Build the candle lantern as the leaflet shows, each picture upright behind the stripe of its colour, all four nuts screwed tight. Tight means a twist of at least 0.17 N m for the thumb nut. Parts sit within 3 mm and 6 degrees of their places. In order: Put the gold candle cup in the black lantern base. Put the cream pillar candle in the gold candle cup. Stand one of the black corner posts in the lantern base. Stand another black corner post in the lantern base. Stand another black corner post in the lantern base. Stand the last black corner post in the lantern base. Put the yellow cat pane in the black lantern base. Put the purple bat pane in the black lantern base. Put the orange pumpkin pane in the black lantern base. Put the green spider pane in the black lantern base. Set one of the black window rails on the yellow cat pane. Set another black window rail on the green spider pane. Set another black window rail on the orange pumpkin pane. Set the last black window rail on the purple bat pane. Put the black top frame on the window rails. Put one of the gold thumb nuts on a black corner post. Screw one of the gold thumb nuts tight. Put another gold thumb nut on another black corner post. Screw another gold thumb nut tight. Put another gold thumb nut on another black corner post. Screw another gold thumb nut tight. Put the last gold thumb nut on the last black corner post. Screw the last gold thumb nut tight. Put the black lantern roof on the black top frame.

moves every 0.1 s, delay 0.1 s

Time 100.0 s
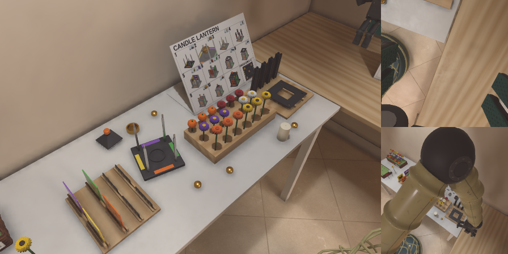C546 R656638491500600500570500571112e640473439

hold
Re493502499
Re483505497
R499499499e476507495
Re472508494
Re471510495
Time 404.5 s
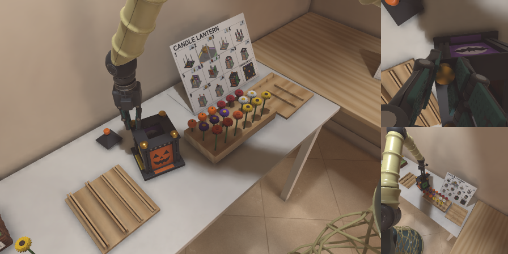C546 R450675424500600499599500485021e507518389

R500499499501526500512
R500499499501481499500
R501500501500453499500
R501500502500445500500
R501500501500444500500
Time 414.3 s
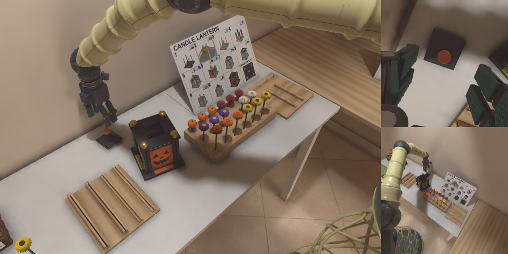C546 R419684440500600500581500442075e499551392

hold
hold
hold
R500511500500500500471
R500523500
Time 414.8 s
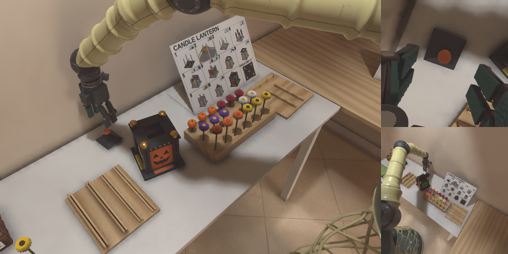C546 R419685440500600500581500442074e499552392

R500532500
R500533500
R500530500
R500522500
R500511500
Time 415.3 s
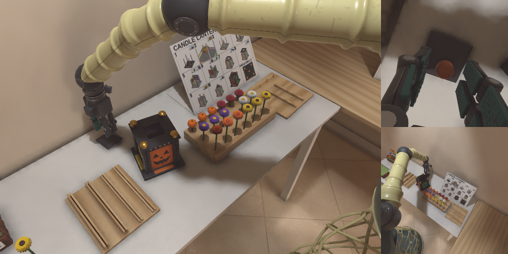C546 R418701440500600500581500442046e499567394

R500503500
hold
R500499500500500500460
R500500500500500500460
R501500500500500500460
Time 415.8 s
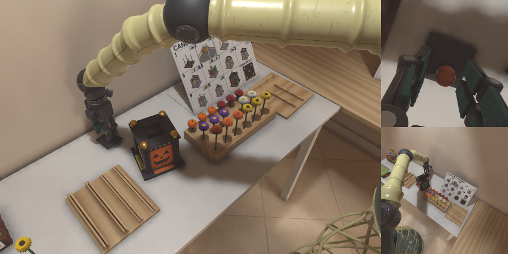C546 R418703440500600500581500442034e499568395

R501500499500500500478
R500500499
hold
hold
R500485501
R500471501
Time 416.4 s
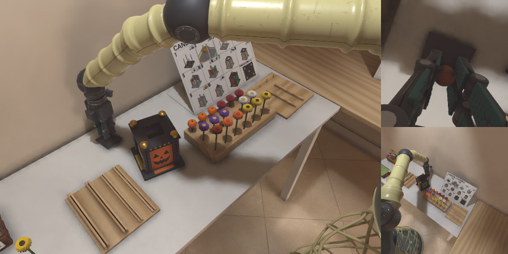C546 R419703440500600500581500442020e499566394

R499462500
R501466499
R500479499
hold
R500500500
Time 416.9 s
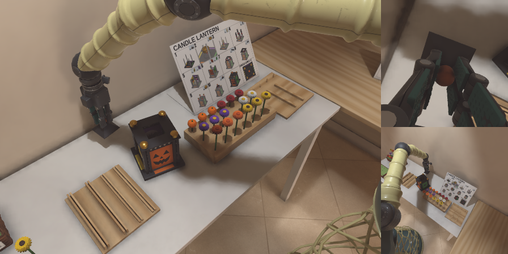C546 R418688440500600500581500442020e499555393

hold
R501497499
R505488497500502500500
R510476495500503500500
R516464493500504500500
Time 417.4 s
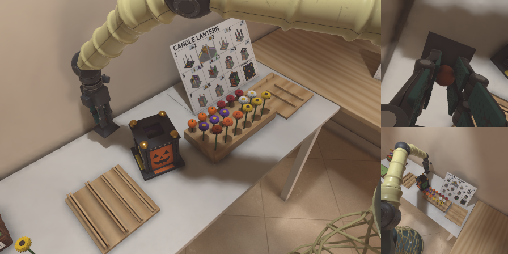C546 R420685439500600500580500440020e500548392

R521458491500505499500
R522455490500505499500
R523456489500506499500
R528462486500507499500
R535468484500508499500
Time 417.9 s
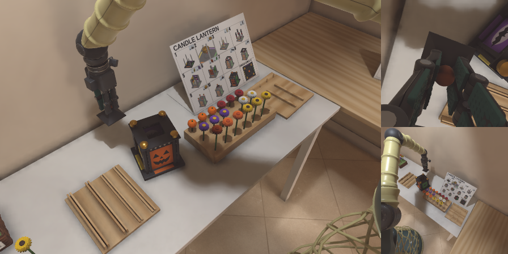C546 R431663434499600500574501433020e505521383

R540477481500510499500
R542486480500511499500
R544496480500512499500
R544502480499512499500
R542510480499511499500
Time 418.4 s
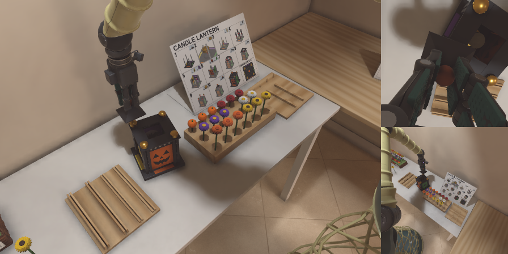C546 R454655424499600500559501419020e513503374

R537515482500509499500
R522518489500505500500
R507518496500502500500
R501514500
R500507500
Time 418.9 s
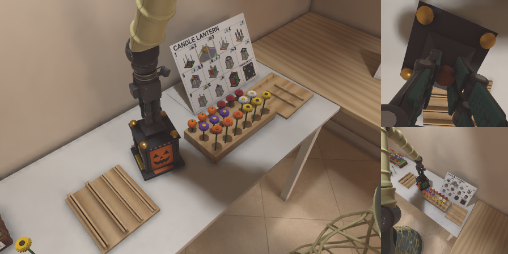C546 R466663418500600500550500413020e512504374

R501502499
R501501499
hold
hold
hold
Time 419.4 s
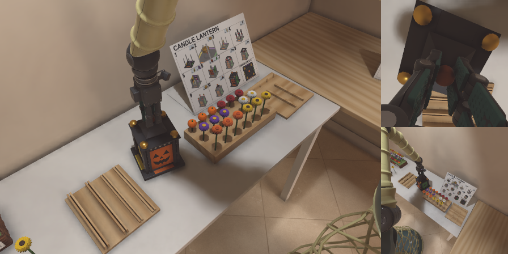C546 R467665418500600500550500413020e512505375

hold
hold
hold
hold
R501499500
